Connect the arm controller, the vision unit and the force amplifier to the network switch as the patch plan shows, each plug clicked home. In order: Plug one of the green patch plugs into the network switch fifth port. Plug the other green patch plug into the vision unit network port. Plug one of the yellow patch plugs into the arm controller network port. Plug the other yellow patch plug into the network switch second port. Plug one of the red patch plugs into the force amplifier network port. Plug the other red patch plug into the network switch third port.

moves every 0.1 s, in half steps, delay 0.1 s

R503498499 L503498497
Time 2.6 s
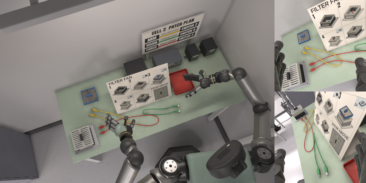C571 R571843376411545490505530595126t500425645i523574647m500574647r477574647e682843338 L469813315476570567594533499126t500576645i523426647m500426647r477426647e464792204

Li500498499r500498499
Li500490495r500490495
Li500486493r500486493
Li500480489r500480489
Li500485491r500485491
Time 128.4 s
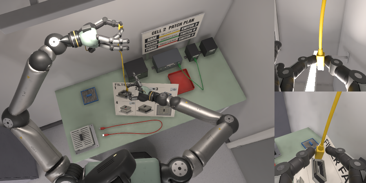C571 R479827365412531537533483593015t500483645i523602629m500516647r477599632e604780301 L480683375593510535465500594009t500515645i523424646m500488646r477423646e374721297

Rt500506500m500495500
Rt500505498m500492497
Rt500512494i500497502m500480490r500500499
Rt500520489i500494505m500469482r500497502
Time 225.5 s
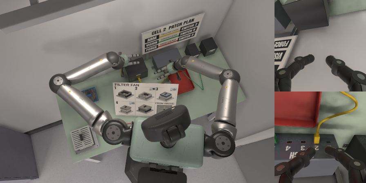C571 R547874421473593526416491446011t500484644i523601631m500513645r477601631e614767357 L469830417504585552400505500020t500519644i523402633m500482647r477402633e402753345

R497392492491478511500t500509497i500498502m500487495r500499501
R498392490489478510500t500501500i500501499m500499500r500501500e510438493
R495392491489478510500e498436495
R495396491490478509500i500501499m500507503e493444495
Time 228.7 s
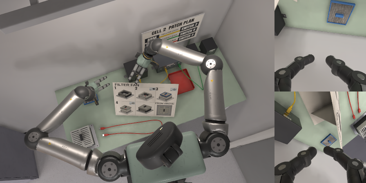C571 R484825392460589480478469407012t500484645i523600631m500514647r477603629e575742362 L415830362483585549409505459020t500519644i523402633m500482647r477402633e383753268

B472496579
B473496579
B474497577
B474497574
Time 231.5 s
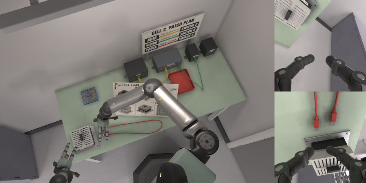C571 R430880321469594487527495404021t500480645i523600631m500519647r477603629e514770344 L386830261459585532444505417020t500519644i523402633m500482647r477402633e409753165

R504572495509502504500e479546478
R504560495509502504500
R504542495507502503500
R504522500e499528493
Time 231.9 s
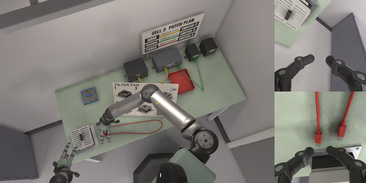C571 R430893320466594493525502403021t500480645i523600631m500519647r477603629e512778340 L386830261459585532444505417020t500519644i523402633m500482647r477402633e409753165

hold
hold
R503498499
hold
hold
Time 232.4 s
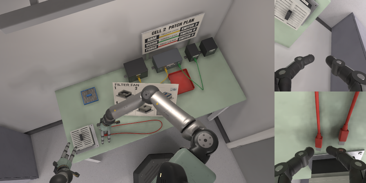C571 R430894320466594494525502403021t500480645i523600631m500519647r477603629e512780341 L386830261459585532444505417020t500519644i523402633m500482647r477402633e409753165

hold
R501496498
hold
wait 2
R504506506
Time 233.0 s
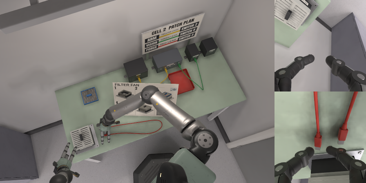C571 R430894320466594494525502403021t500480645i523600631m500519647r477603629e512780340 L386830261459585532444505417020t500519644i523402633m500482647r477402633e409753165

R504516511
R504520506
R502520501
R503522499
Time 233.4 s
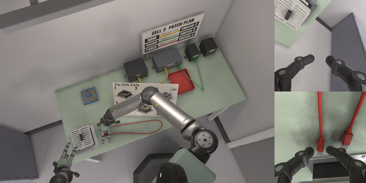C571 R430898321466594493525502403021t500480645i523600631m500519647r477603629e512783339 L386830261459585532444505417020t500519644i523402633m500482647r477402633e409753165

R504522500
R504512500
hold
Rt500503500i500502498m500497500
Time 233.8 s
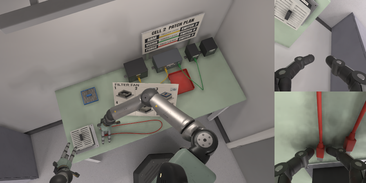C571 R430901321466594494525502403021t500480645i523600631m500518646r477603629e512785338 L386830261459585533444505417020t500519644i523402633m500482647r477402633e409753165

Rt500504500m500496500
hold
Rt500504500m500496500
Rt500504500m500496500
Rt500505500
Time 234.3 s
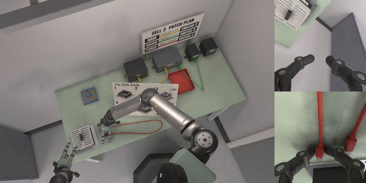C571 R430901321466594494525503403015t500482645i523600632m500515646r477603629e512785338 L386830261459585532444505417020t500519644i523402633m500482647r477402633e409753165

Rt500503499m500495499
Rt500511496i500500499m500484493r500497502
Rt500518491i500497502m500473485r500494505
Rt500521490i500495504m500471483r500494505
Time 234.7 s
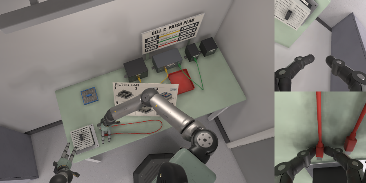C571 R429901321466594494525503403010t500484645i523598633m500512646r477600631e512785338 L386830261459585532444505417020t500519644i523402633m500482647r477402633e409753165

R506498496t500521490i500495503m500471484r500494505
R508484497i500497502r500494505
R508470501t500517492i500498501m500474486r500493505
R508464501t500511496i500499500m500482492r500493505
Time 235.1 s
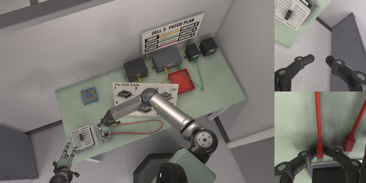C571 R430899321466594494525503403008t500486644i523588641m500512646r477594637e513783340 L386830261460585532444505417020t500519644i523402633m500482647r477402633e409753165

R508466501t500508498m500487495
R506468501t500508497i500503498r500496503
R504476500r500498501
R504488500m500486494r500499500
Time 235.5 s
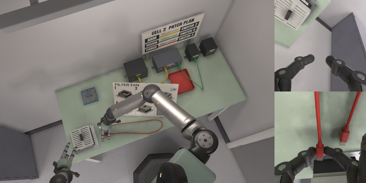C571 R431892321466594494525502403010t500485644i523584643m500512646r477588641e514779342 L386830261459585533444505417020t500519644i523402633m500482647r477402633e409753165

hold
Rr500498501
Rr500495502
hold
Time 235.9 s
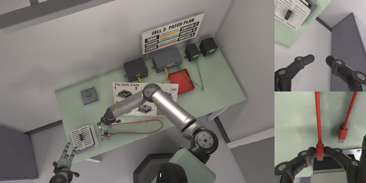C571 R431892321466594494525502403010t500485644i523585643m500512646r477584642e514778343 L386830261459585532444505417020t500519644i523402633m500482647r477402633e409753165

Rr500496502
R504500502r500496502
hold
hold
hold
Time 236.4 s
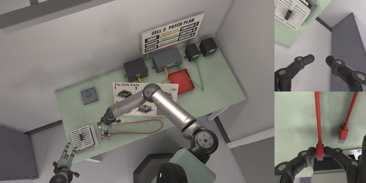C571 R431892322466594494525502403010t500485644i523585642m500512646r477578645e514779343 L386830261459585532444505417020t500519644i523402633m500482647r477402633e409753165

hold
hold
R510474507500504500500 L517512512498498499500
R515450515499508502500e517466521 L533530525495496496500
R519428526497510503500e526452529 L547546538494492493500
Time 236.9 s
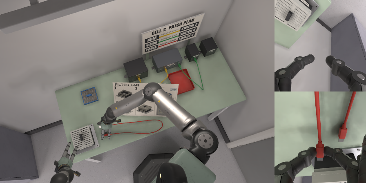C571 R433887323465594495522503403010t500485644i523585642m500512646r477578645e517775345 L389834263460587531446505416020t500519644i523402633m500482647r477402633e408753170

R528414530497510503500e537444534 L554554546492490492500
R533406534497512503500t500509497m500484493 L559560550492490492500
R537406536497514503500t500511495m500481491 L561564551492492492500
R547412538497514501500t500514494m500478489 L559566550494492493500
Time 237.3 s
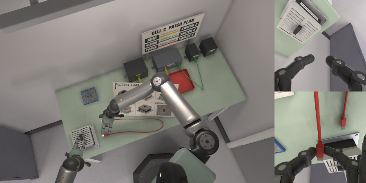C571 R439868330463593495513500401009t500485644i523585642m500512646r477578645e528762354 L401847274464590523452503412020t500519644i523402633m500482647r477402633e405756191

R553416543499514502500t500516493m500475487 L558566552498492495500
R560424546499516502500t500517492m500472484e570454525 L558564552500494496500e509534587
R566428549500516500500t500519491m500470482 L558564552500494496500e517540586
R568432548500516500500 L557564554502494496500e524546583
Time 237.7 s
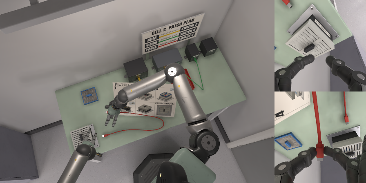C571 R452850341461592500501500400008t500486644i523585642m500512646r477578645e545752360 L413862286466592520457504410020t500519644i523402633m500482647r477402633e407764212

R567434547500516500500 L555566553502492496500e531544584
R566432549500516500500 L552564550499488497500e535546583
R566430549500516500500 L550562546495484496500
R567432547500516500500 L547562543493478495500
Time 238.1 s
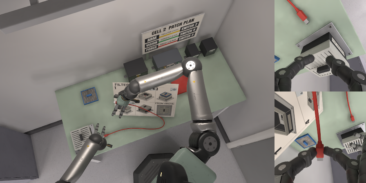C571 R466836352461592504489500401008t500486644i523585642m500511646r477578645e564745362 L425877297466593516465503406020t500519644i523402633m500482647r477402633e415774230

R565432546499516502500 L543558541493474495500
R560438542500516500500 L541558540493472495500
R551444538500514500500 L540556538493472495500
R538458528500510500500 L531546529493478495500
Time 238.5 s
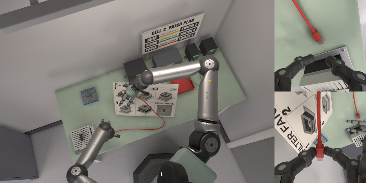C571 R479822362460591508478499403008t500486644i523585642m500512646r477578645e581743361 L434890306468595504486499401020t500519644i523402633m500482647r477402633e428785246

R525470518501508498500 L523534521495484496500
R511484505t500517492m500473485r500499500 L512516508498490499500
Rt500511496m500482492r500498501 L503504499
Rt500507497m500486494
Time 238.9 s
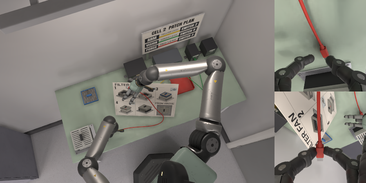C571 R483819365461591510474499403009t500485644i523586642m500512646r477577645e584742361 L437895310469595499494497400020t500519644i523402633m500482647r477402633e435789251

hold
Rt500508497
Rr500501499
L500498496
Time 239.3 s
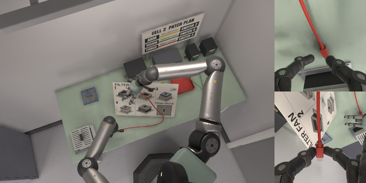C571 R483819365461592510474500403010t500485644i523586642m500512646r477577646e584742361 L437894310469595499494497400020t500519644i523402633m500482647r477402633e435789251

R498498495 L498498495
hold
hold
hold
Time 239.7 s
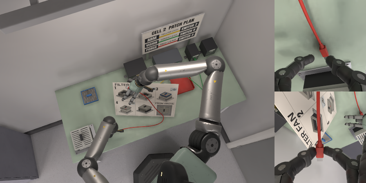C571 R483819364461592510474500403010t500485644i523586642m500512646r477578645e584742361 L437894309469595499494497400020t500519644i523402633m500482647r477402633e434789250

hold
hold
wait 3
L496502494500488500500
L494506493499476502500
